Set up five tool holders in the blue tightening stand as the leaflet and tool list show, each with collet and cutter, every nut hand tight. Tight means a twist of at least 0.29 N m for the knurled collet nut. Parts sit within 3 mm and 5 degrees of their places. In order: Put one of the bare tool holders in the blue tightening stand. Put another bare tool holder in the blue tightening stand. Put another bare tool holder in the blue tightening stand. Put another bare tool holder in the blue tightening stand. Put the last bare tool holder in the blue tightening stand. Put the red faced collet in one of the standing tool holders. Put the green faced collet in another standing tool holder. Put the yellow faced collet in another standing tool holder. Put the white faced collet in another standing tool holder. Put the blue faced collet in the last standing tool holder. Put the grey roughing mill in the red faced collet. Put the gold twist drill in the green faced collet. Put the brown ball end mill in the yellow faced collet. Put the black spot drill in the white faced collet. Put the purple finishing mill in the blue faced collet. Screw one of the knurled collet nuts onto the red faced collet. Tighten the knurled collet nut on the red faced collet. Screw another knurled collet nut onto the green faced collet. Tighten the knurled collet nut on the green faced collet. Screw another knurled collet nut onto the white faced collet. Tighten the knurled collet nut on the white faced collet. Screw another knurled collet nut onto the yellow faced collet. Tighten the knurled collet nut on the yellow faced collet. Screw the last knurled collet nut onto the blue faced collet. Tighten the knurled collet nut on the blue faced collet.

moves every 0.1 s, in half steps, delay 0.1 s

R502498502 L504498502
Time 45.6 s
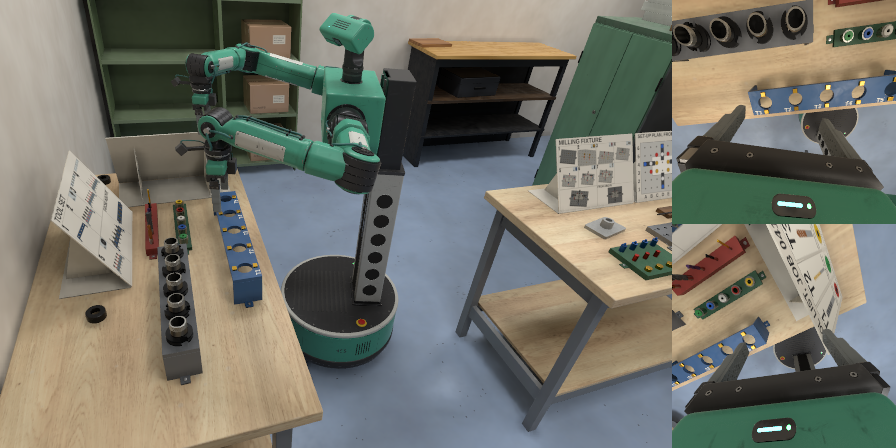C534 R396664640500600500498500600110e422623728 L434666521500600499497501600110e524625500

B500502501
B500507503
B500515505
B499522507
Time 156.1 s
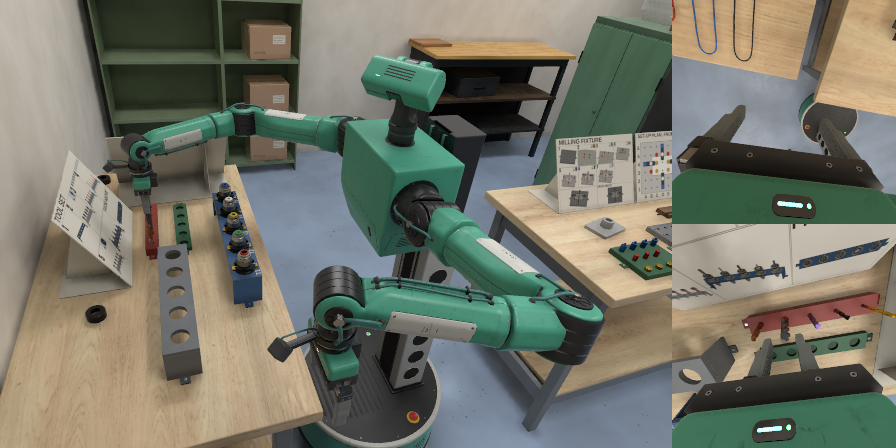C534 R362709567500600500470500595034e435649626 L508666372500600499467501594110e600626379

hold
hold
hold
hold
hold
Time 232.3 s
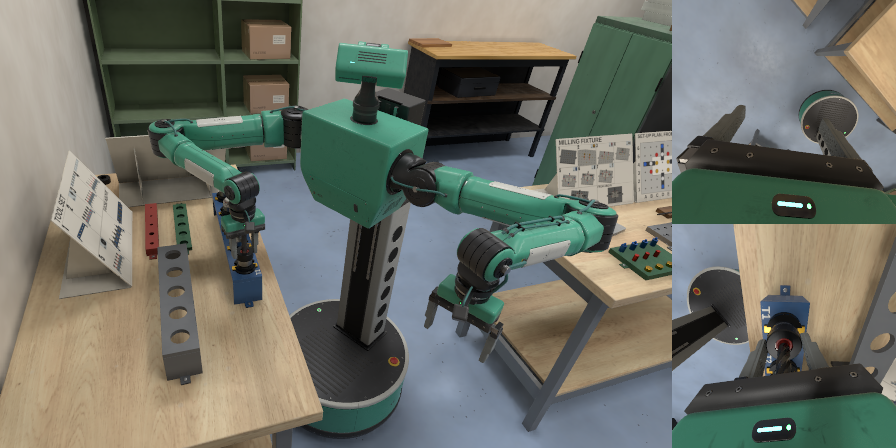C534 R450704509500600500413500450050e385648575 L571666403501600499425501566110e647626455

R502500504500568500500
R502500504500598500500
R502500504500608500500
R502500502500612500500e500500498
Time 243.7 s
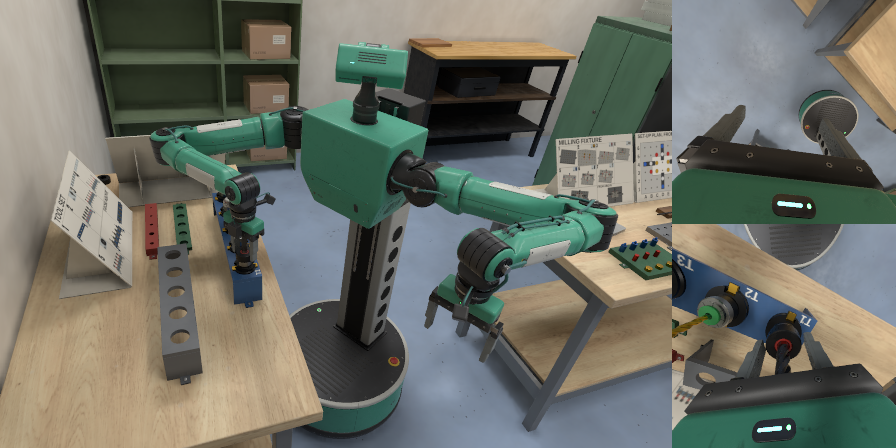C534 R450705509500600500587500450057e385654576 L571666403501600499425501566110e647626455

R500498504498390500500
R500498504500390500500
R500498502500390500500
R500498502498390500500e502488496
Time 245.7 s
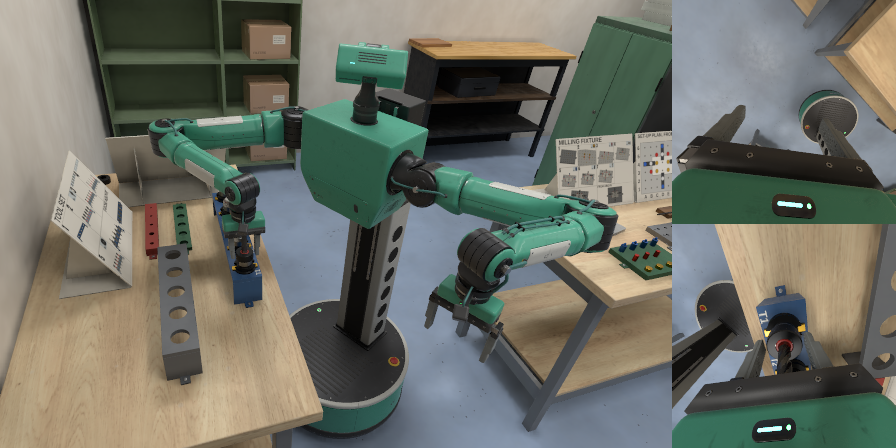C534 R450705509500600500409500459057e385647575 L571666403501600499425501566110e647626455

hold
R500498502
R500498502500500500460
R500498502500500500460
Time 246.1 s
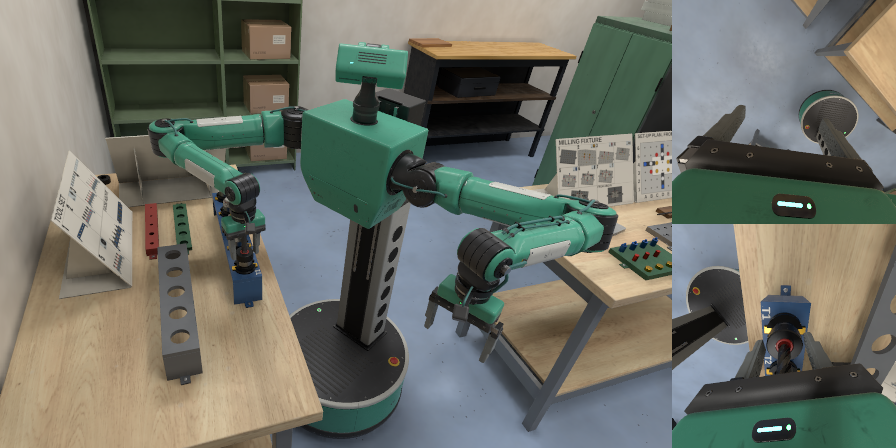C534 R450705509500600500414500450057e385647575 L571666403501600499425501566110e647626455

R500498502498500500460
R502498504498500500490
R502498504500508500490
R502498504500546500490
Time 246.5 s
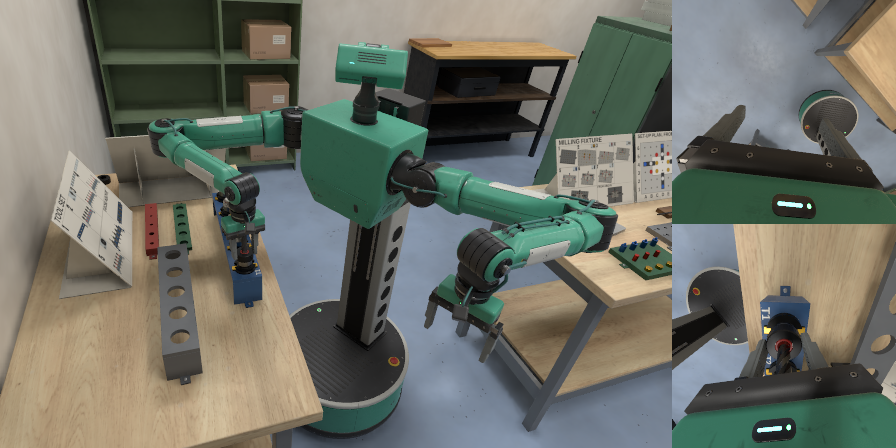C534 R450705509500600500414500450049e385647576 L571666403501600499425501566110e647626455

R502498504500586500500
R502498504500606500500e500504500
R502498504500610500500
R502498504500610500500
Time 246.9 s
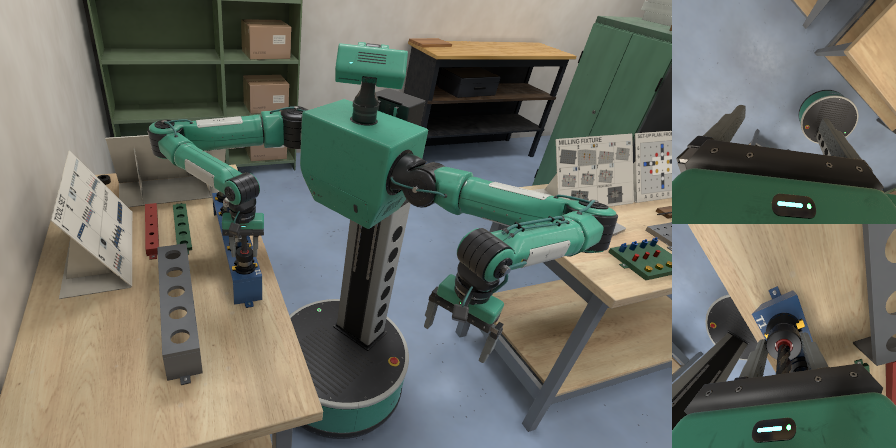C534 R450705509500600500400500500049e385648576 L571666403501600500425501566110e647626455

R502498504500610500500e502504496
R502498504502612500500
R502498504502612500500
R502498504500610500500
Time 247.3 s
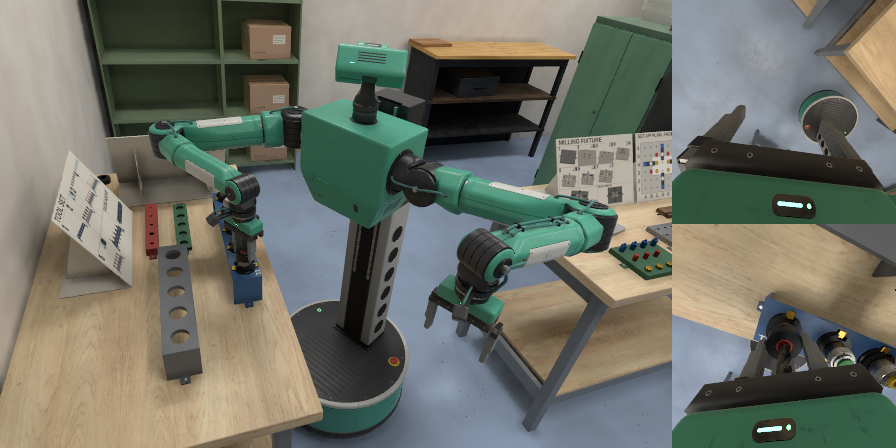C534 R450705509500600500431500573049e385649576 L571666403501600499425501566110e647626455

R502498504500610500500e500506500
R502498504500610498500
R502498504500610498500
R502498504500612500500
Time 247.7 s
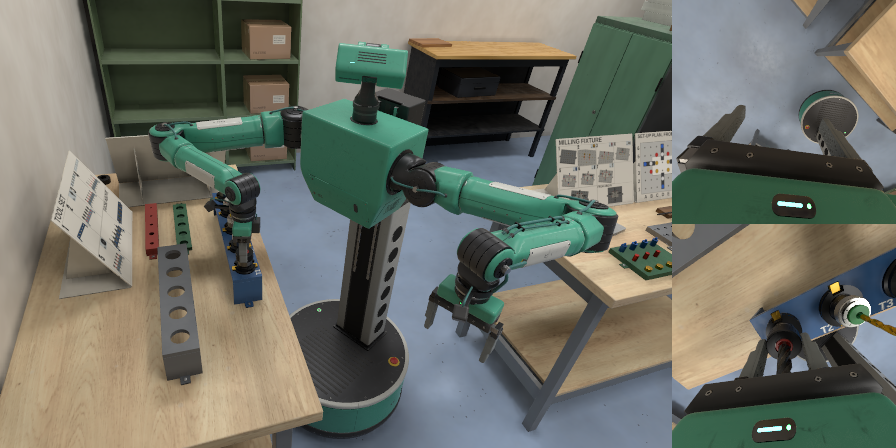C534 R450705509500600500505500600049e385651576 L571666403501600499425501566110e648626455

R502498504500612500500e500506500
R502498504500610500500
R502498504500610498500
R502498504500610498500e502504498
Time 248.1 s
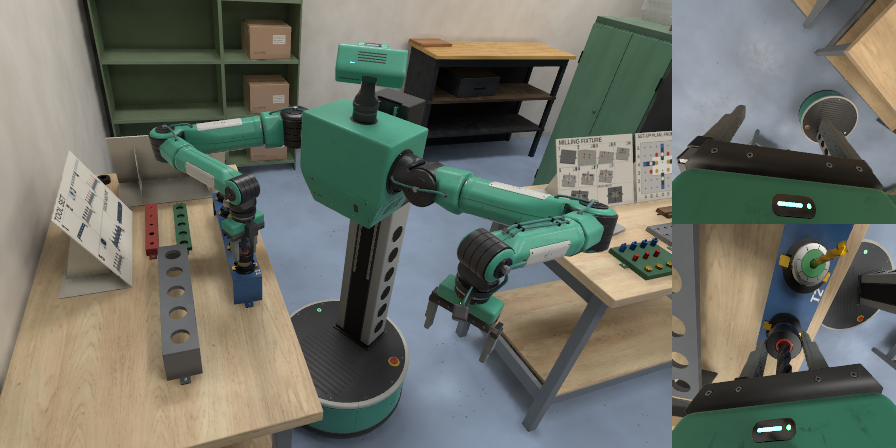C534 R450705509500600500576500565049e385652576 L571666403501600500425501566110e648626455

R502498504500612498500
R502498504502612498500
R502498504502612498500
R502498504500610498500
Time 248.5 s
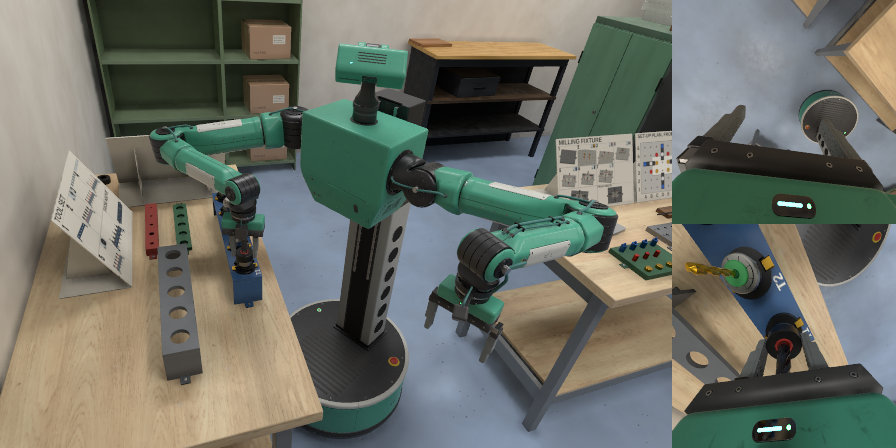C534 R450705509500600500599500489049e385654576 L571666403501600499425501566110e647626455

R502498502500610500500
R500498502500612500500e500506500
R500500502500612500500
R500500502500614500500
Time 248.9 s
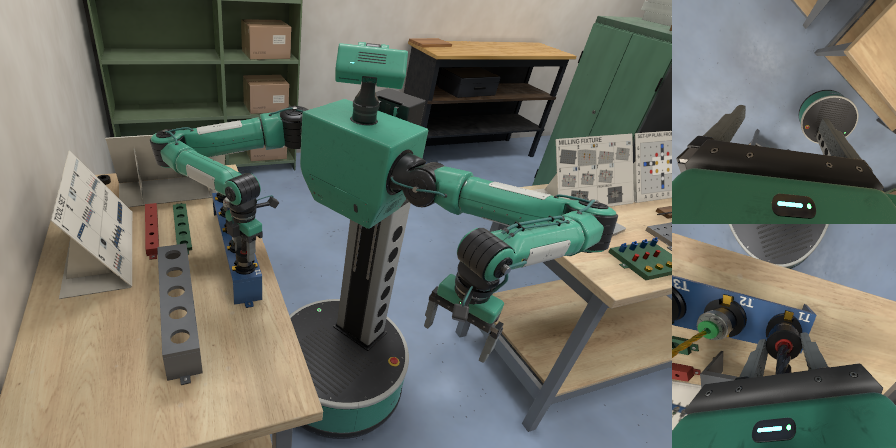C534 R450705509500600500561500421049e385656576 L571666403501600499425501566110e647626455

R500500502500606500500
R498500502498566498500
R500500504500526498500
R500498504500506500500
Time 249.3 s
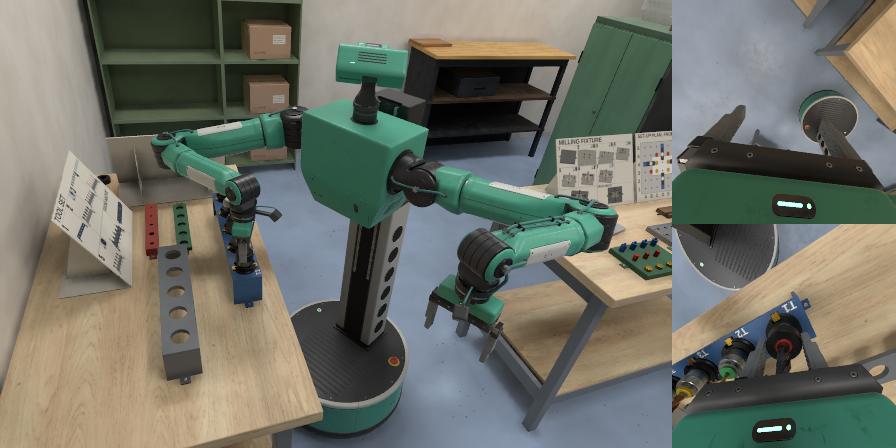C534 R450705509500600500497500400050e386658576 L571666403501600499425501566110e647626455

hold
R500498504500508500500
R500498504500540500500
R500498504500570500500e500502500
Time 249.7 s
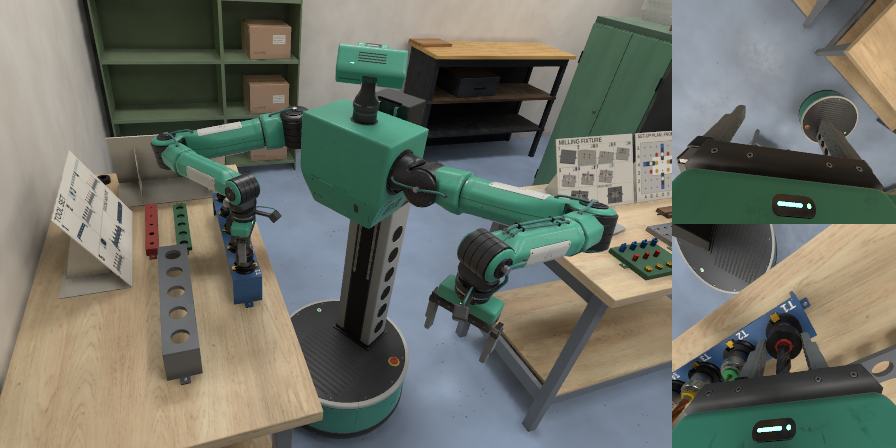C534 R450705509500600500494500400049e386658576 L571666403501600499425501566110e647626455

R500500504500554500500
R500500504500522500500
hold
hold
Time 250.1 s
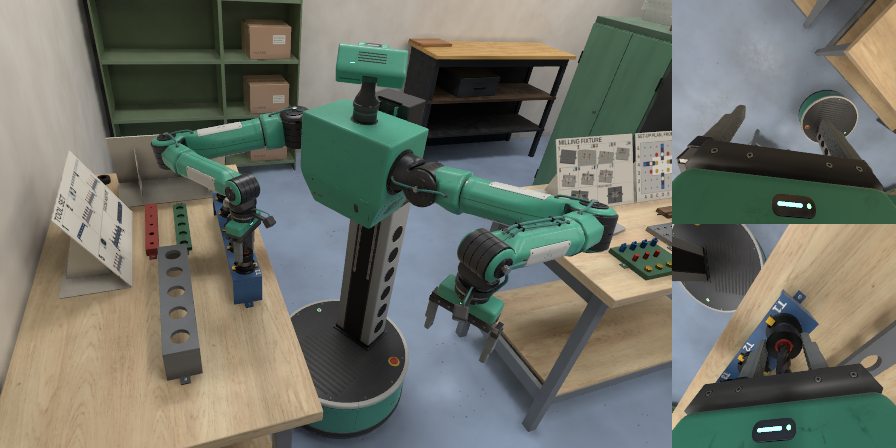C534 R450705509500600500461500408049e386659576 L571666403501600499425501566110e647626455

R500500504500512500500
R500500504500522500500
hold
R500498504500508500500
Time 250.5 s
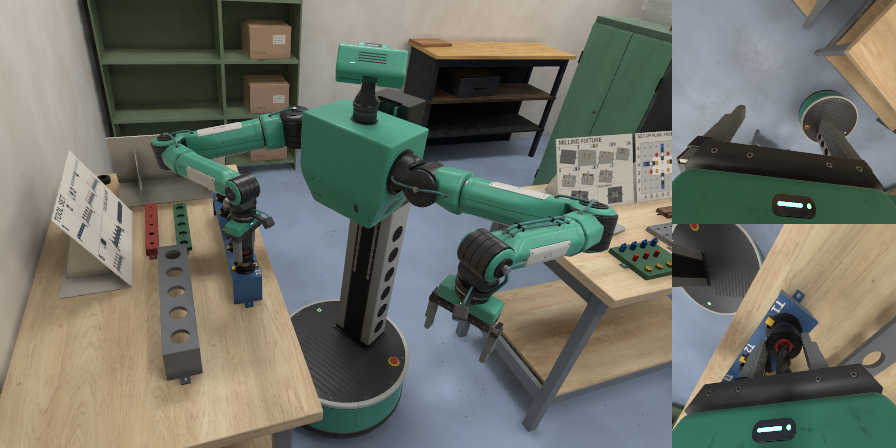C534 R450705509500600500455500411050e386659576 L571666403501600499425501566110e647626455

hold
hold
R502498504500502500510
R502498504500502500508
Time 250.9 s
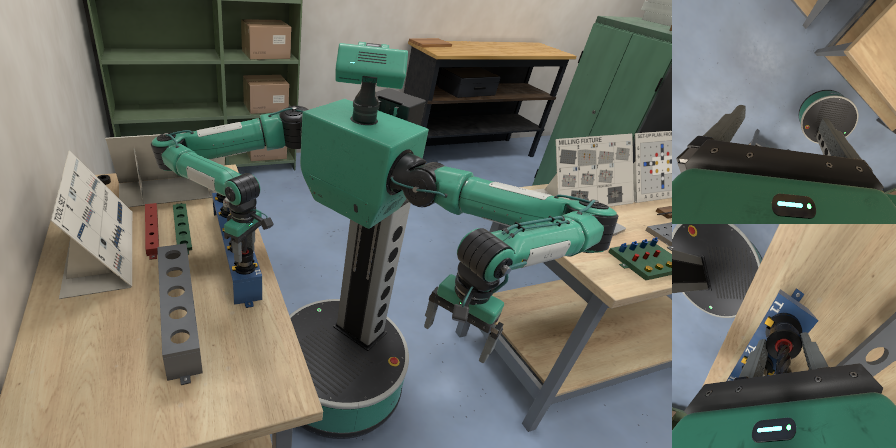C534 R450705509500600500452500412049e386659576 L571666403501600500425501566110e647626455

hold
hold
R500500500500492498500
R500500502500454500500
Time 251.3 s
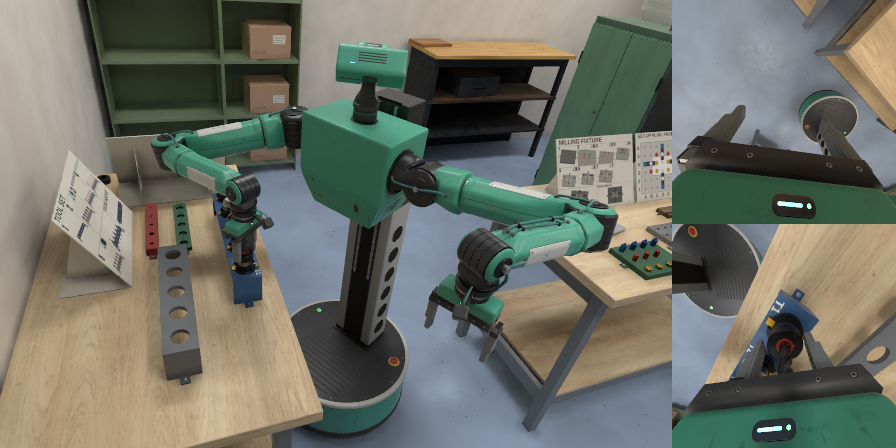C534 R450705509500600500452500412057e386659576 L571666403501600499425501566110e647626455

R500498502498414500500
R500498502498394500500
R500498504500390500500
R500498504500388500500e498484498
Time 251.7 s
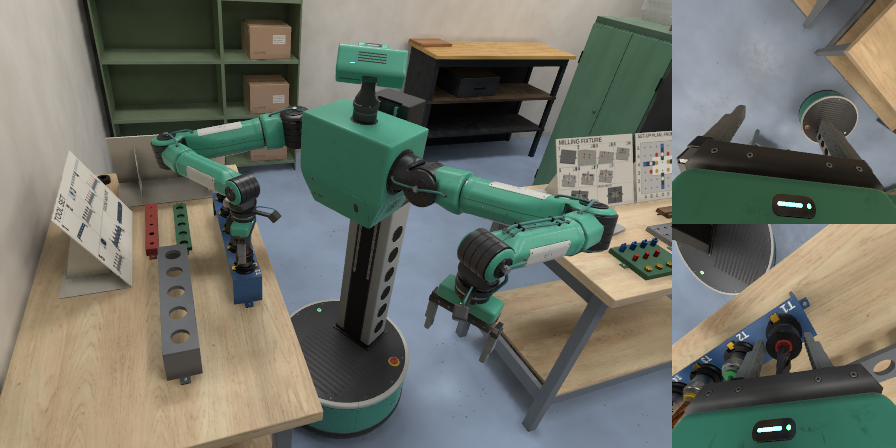C534 R450705509500600500503500400057e386658576 L571666403501600499425501566110e647626455

R500500502500390500500
R498498502498390500500
R500498504498390500500
R500498504498390500500
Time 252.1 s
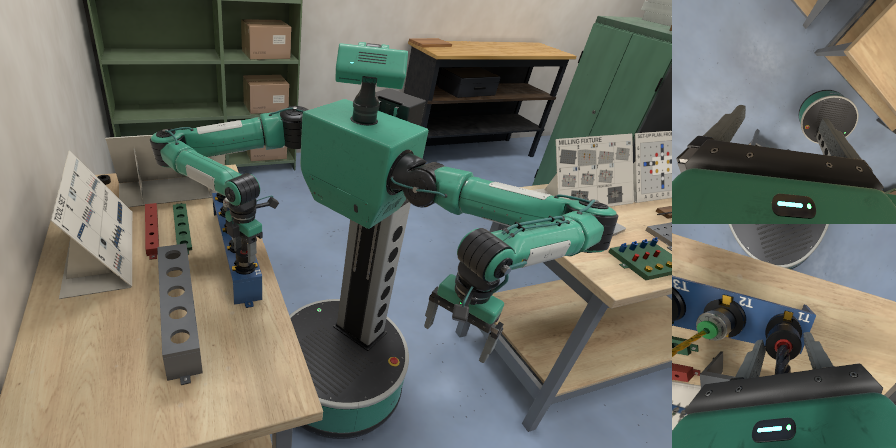C534 R450705509500600500576500434057e385656576 L571666403501600499425501566110e647626455

R500500502500390500500e500490496
R500500502500390500500
R500498502498390500500
R500498504498390500500
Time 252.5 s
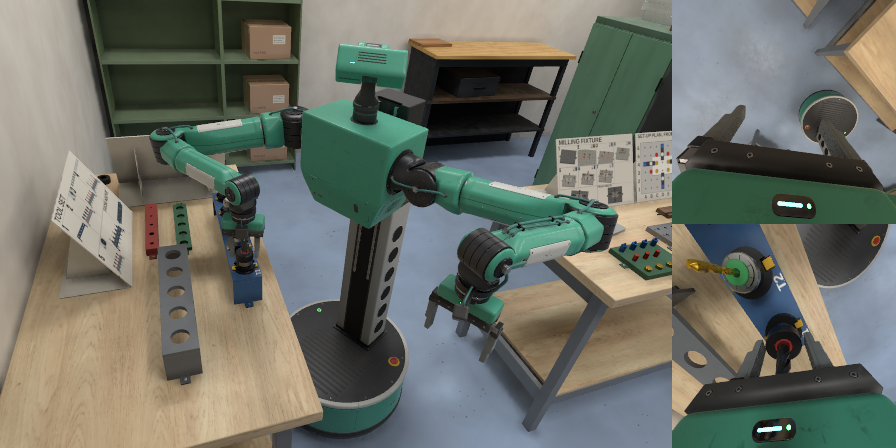C534 R450705509500600500599500511057e385654575 L571666403501600499425501566110e647626455

R500498504500396500500
R500498502500434500500e500488496
hold
hold
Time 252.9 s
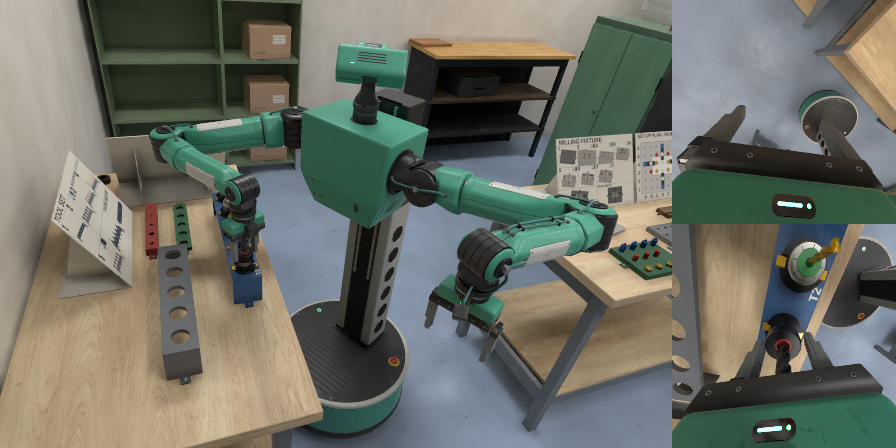C534 R450705509500600500570500571057e385652575 L571666403501600499425501566110e647626455

R500500504
hold
hold
R500498502500500500460
